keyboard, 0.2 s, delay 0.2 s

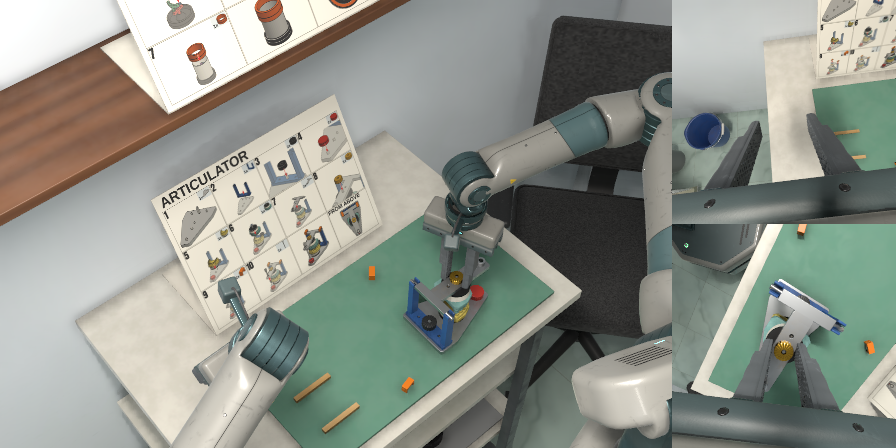R 192 1384 1018, 0 100 0, -87 0 49, 30. L -190 1179 720, -37 83 42, 75 0 66, 60. Camera 1522, -1 77 64, 100 2 0

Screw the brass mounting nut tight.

R> q23
